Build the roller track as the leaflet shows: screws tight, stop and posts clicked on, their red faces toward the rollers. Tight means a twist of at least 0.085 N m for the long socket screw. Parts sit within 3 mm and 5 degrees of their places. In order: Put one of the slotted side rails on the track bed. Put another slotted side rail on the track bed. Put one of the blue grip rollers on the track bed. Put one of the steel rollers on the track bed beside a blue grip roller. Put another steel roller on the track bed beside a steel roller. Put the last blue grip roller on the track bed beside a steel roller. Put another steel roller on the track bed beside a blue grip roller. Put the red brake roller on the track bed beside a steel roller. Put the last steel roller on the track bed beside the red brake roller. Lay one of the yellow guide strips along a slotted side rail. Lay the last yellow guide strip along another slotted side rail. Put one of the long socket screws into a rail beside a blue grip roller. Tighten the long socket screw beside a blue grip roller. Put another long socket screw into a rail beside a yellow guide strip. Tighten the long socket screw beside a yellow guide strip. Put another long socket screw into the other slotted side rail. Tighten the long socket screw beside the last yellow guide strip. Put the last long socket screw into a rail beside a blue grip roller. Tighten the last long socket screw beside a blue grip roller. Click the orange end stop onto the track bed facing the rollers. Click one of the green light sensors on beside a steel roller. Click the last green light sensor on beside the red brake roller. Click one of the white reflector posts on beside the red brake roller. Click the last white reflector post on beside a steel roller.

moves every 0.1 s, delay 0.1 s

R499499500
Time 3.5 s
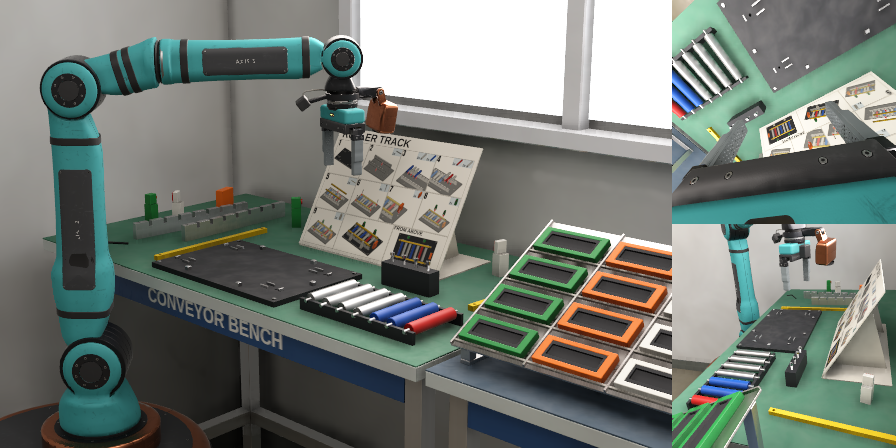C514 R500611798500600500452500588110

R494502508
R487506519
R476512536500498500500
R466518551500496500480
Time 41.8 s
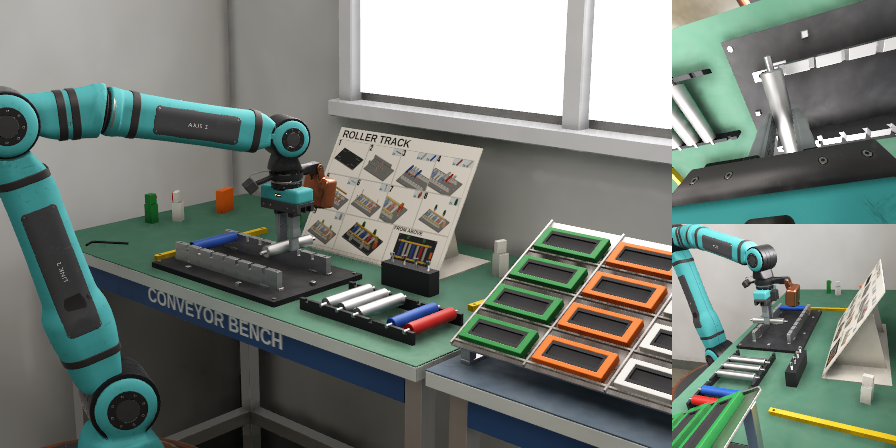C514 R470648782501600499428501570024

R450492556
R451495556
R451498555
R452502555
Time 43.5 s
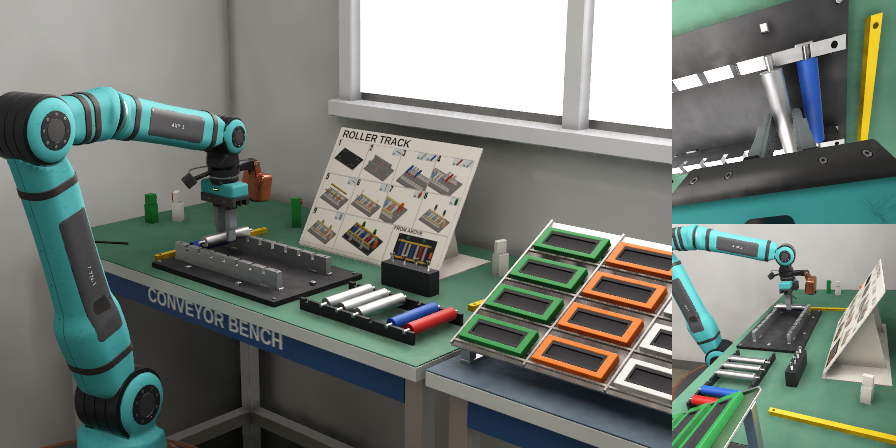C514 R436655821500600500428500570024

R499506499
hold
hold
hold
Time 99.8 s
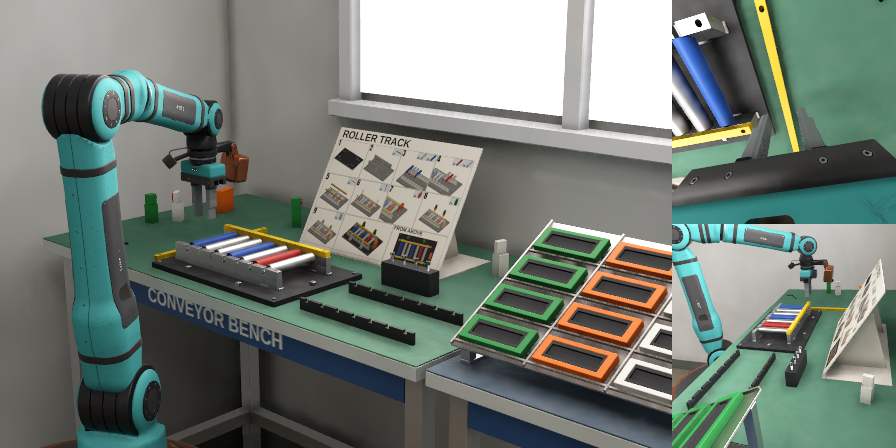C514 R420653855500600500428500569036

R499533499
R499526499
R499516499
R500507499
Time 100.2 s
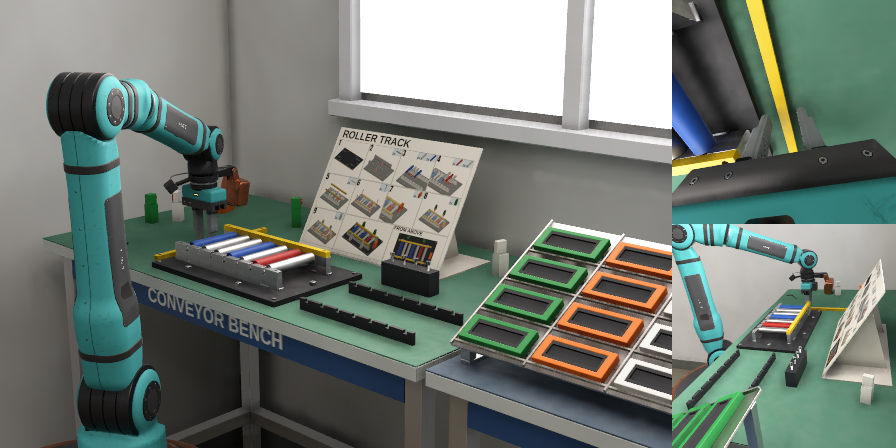C514 R420667855500600500428500569036

hold
hold
hold
R500499499500500500464
hold
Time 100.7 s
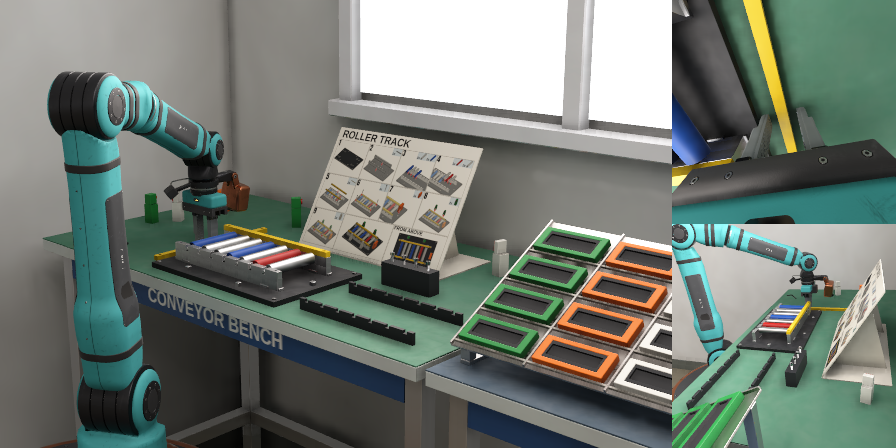C514 R420669855500600500428500569036

hold
hold
hold
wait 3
R499485498500499500500
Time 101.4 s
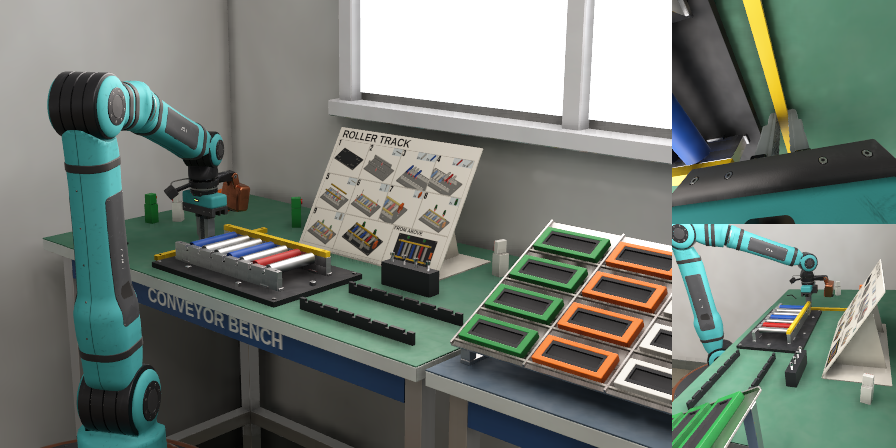C514 R420669855500600500428500569013

R500470497500496500500
R501450493501485500500
R504439486500474500500
R507440473500466500500
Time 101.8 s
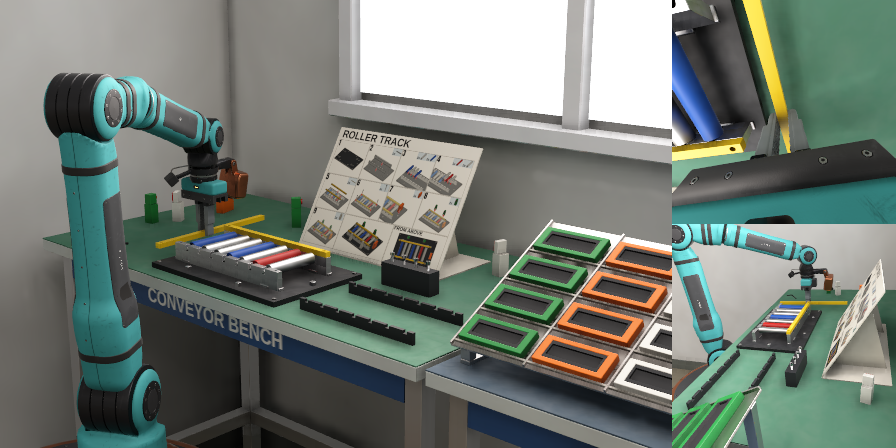C514 R420661854500600500424500565013

R512451460500463500500
R517469445500460500500
R521483434500458500500
R523494426499456499500
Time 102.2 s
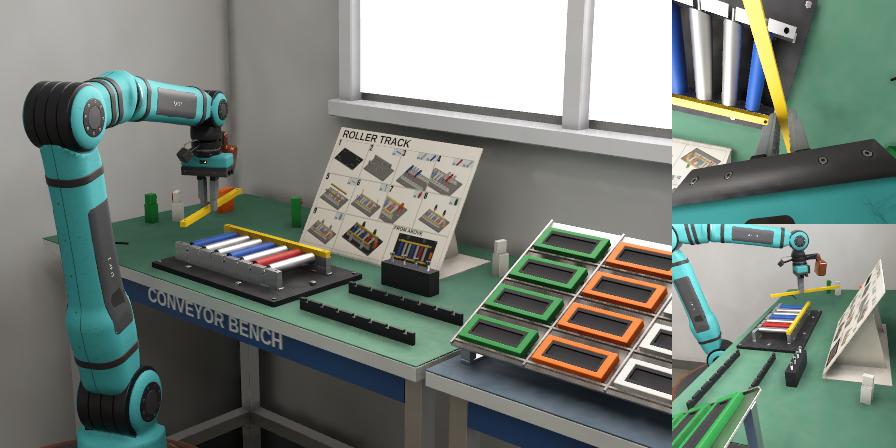C514 R425643840500600501402500521013

R523500424499455499500
R523506424499454499500
R523510424499455500500
R523514426499457499500
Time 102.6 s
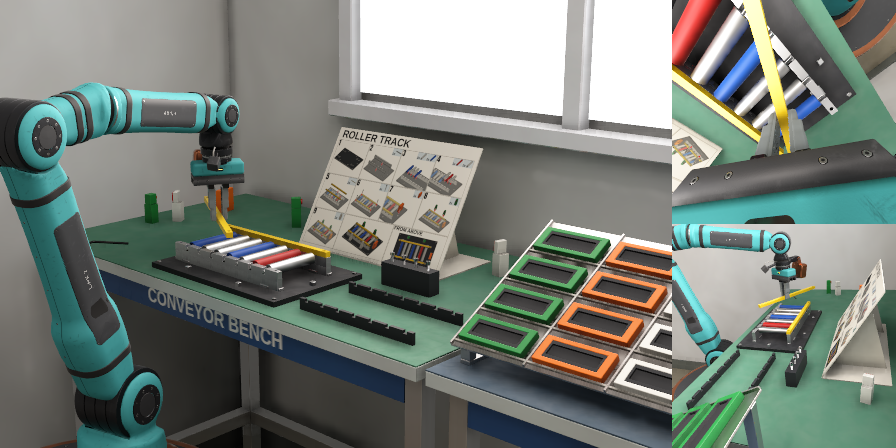C514 R433643815500600501405500467013

R521518431499461499500
R517520446499471499500
R512520462499483499500
R507514480
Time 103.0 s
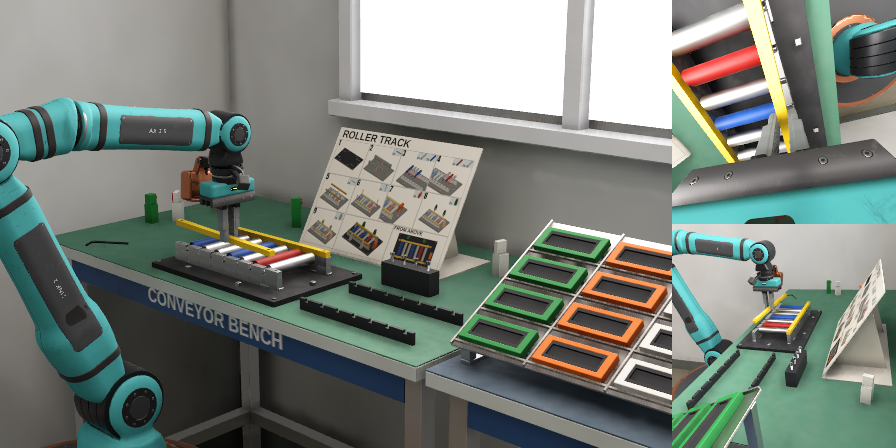C514 R441649793500600501428500431013

R503507491
hold
hold
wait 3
R500500501
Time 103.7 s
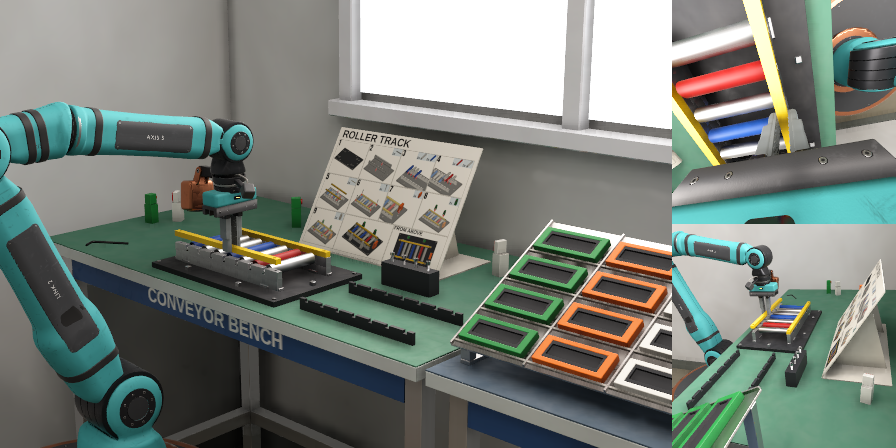C514 R442652789500600500430500428013

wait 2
R500499500
R500499500
hold
R500500500
R500503500
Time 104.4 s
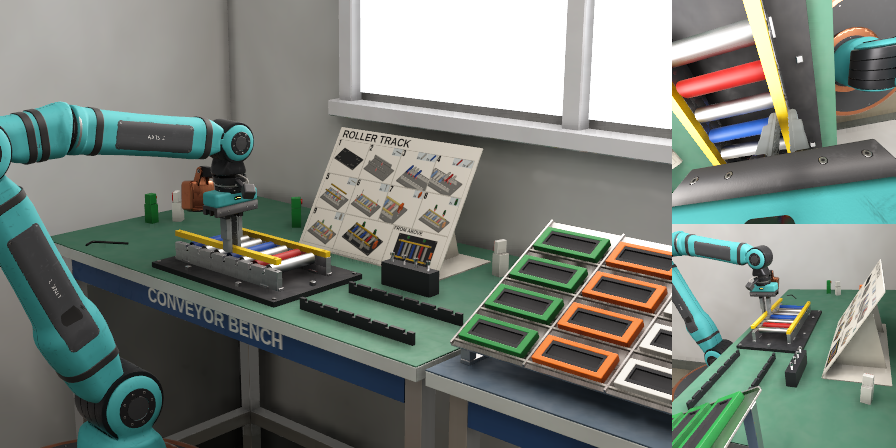C514 R442652790500600500430500429013

R500506500
R500508500
R499507500
R499505500
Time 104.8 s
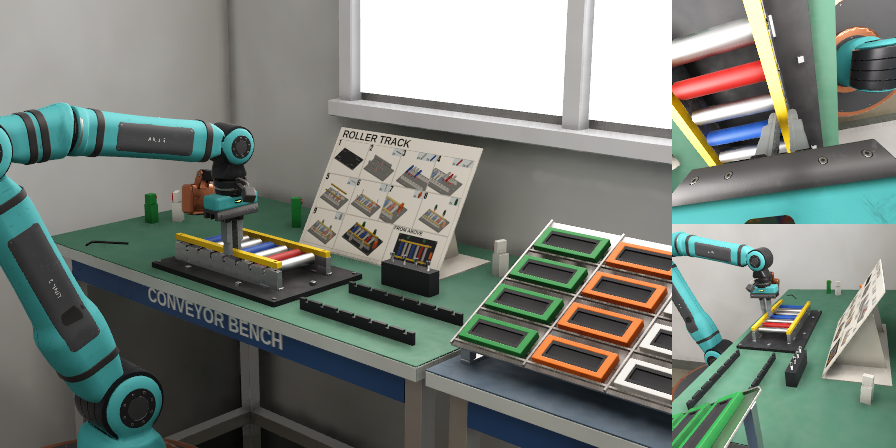C514 R442655790500600500430500429013

R499504500
hold
hold
R500502499
hold
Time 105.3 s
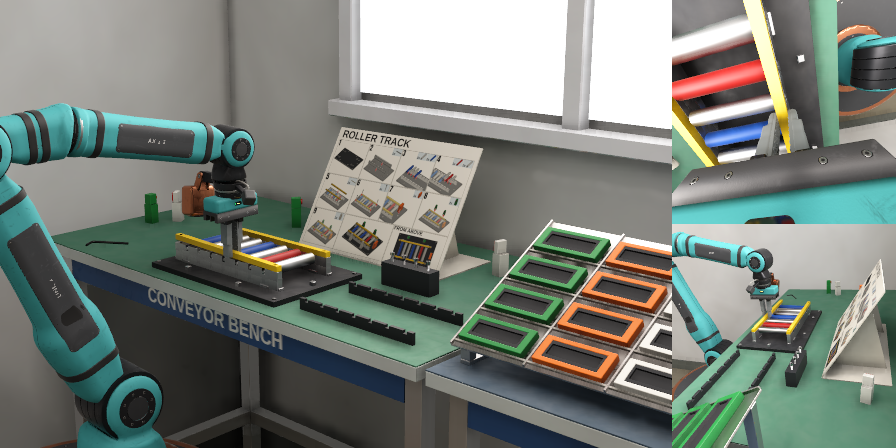C514 R442655790500600501430501429013

hold
hold
R500501500499500500510
R500500500500500500509
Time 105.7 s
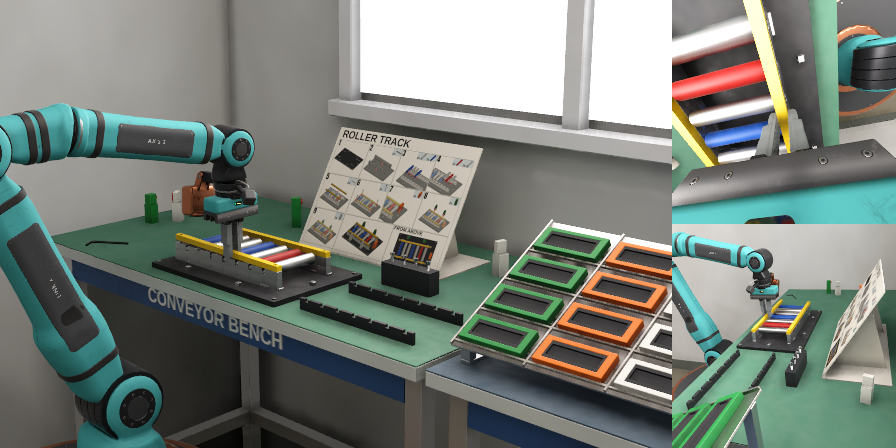C514 R442655790500600501430501429013

hold
hold
R500499500
hold
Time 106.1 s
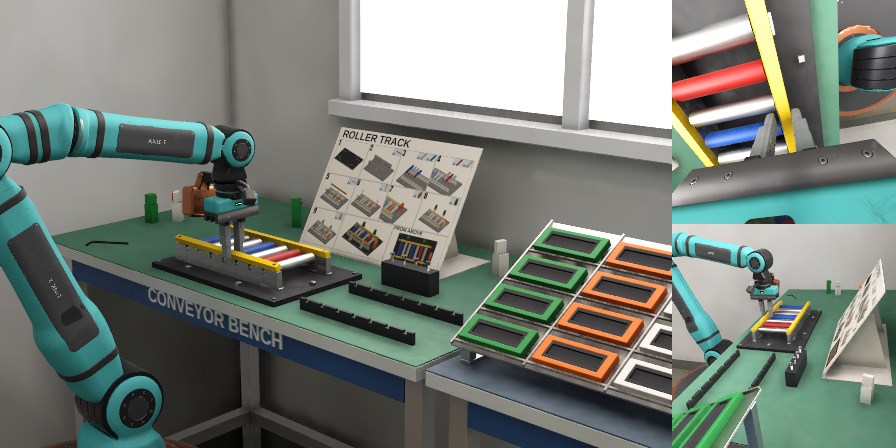C514 R442655790500600501430501429022

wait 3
R499499499
R498500499500500500478
hold
hold
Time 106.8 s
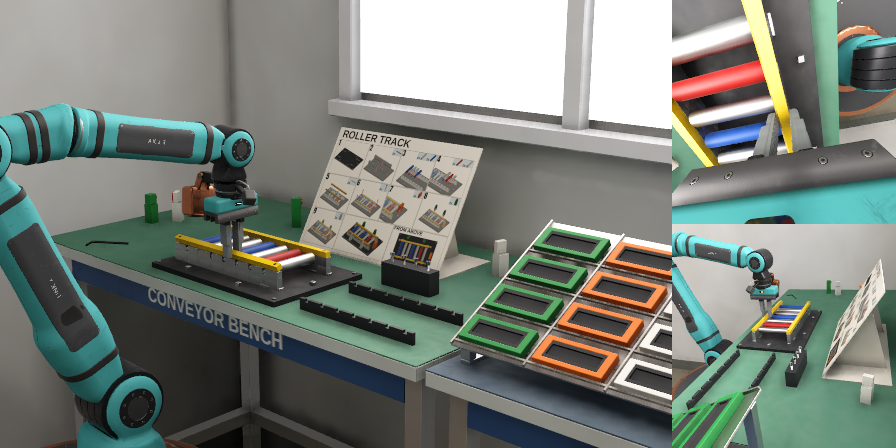C514 R442655790500600501430501429017

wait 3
R499499499
hold
R498498498
R498499498
hold
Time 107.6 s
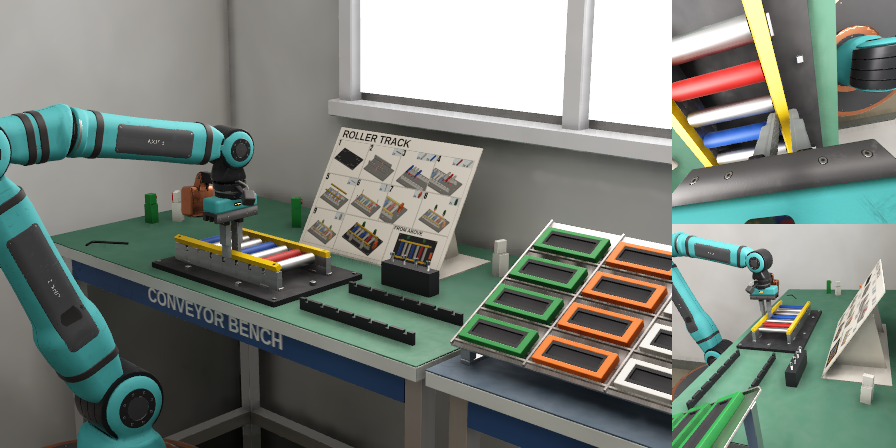C514 R442655789500600501430501429016

hold
hold
hold
R500499500500500500511
hold
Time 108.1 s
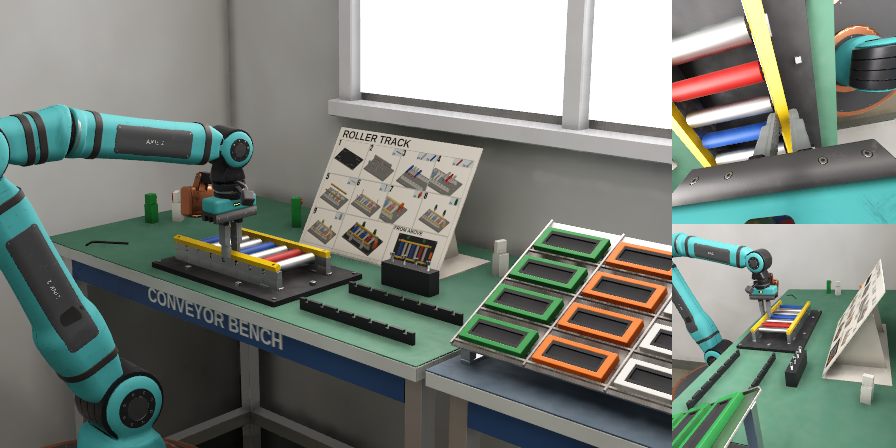C514 R441655789500600501430501429016

hold
hold
hold
hold
R500500501500500500494
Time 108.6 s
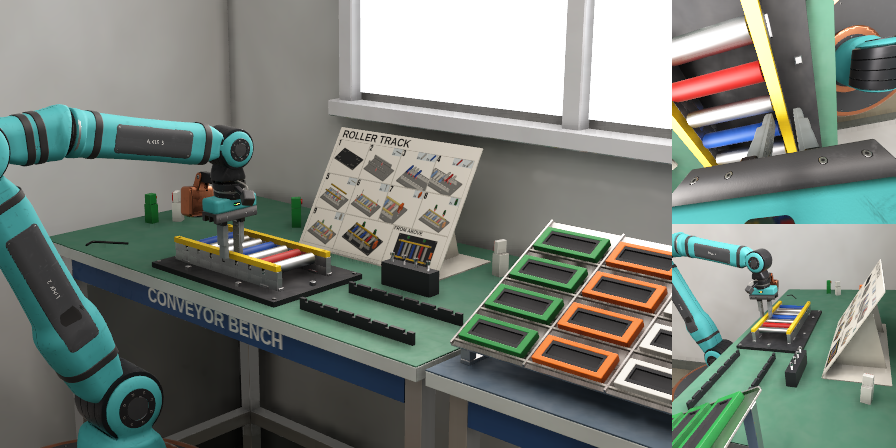C514 R442655789500600501430501429027

R501500502500500500473
hold
hold
hold
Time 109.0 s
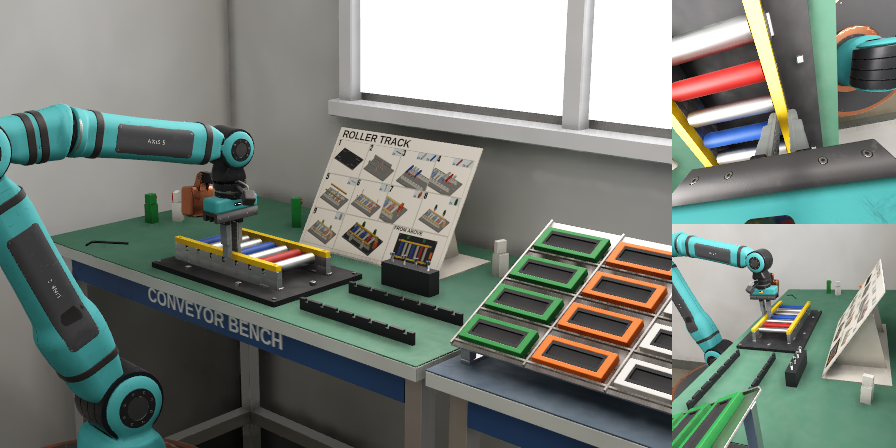C514 R442656790500600501430500429013

hold
hold
R500500500500500500510
R500500500500500500509
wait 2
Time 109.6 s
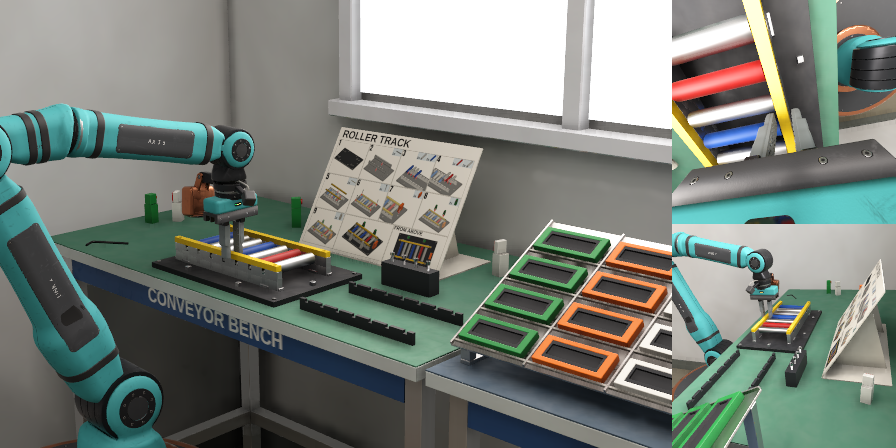C514 R442656790500600501430500429022

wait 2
R501487499
R506476498
R523470496500498499500
R543474493500496500500
R564483490500493500500
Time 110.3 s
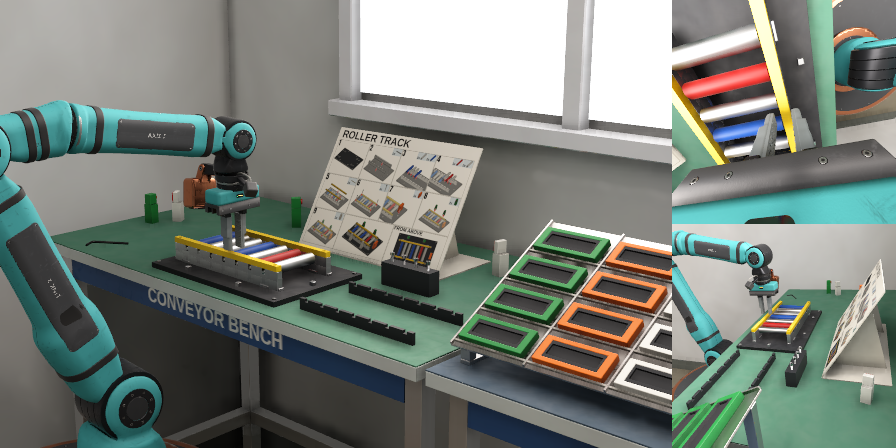C514 R444650789500600501430501428022

R577491488499491500497
R583496487499490499500
R586498486499489499500
R586498486499489499500
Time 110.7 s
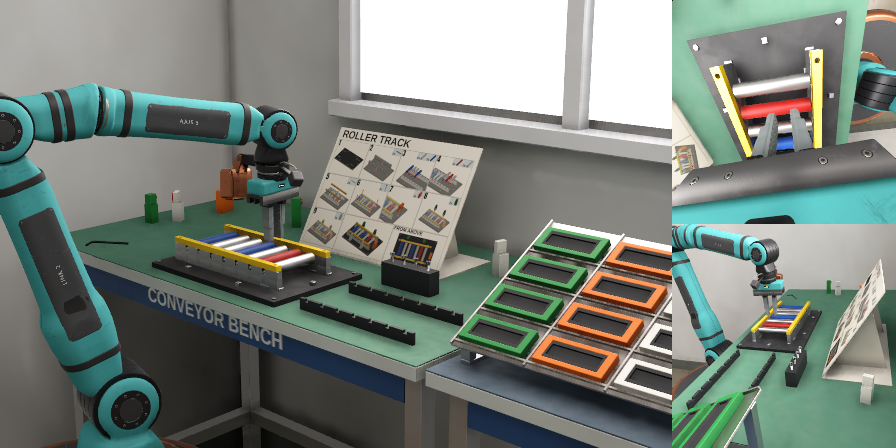C514 R468645786499600501438501422019

R586498485499489499500
R586498485499490499500
R585498485499490499500
R584499486499490499500
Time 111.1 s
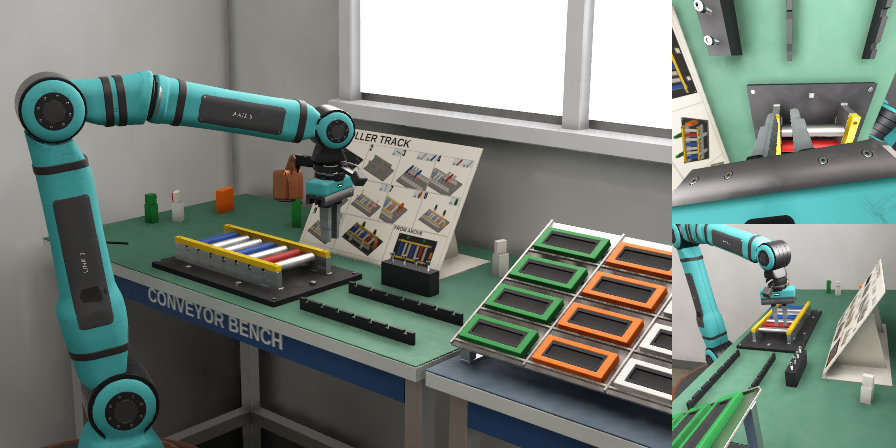C514 R498645782499600501448500415019

R580500487499491499500
R566503489499493499500
R548505492
R527504495
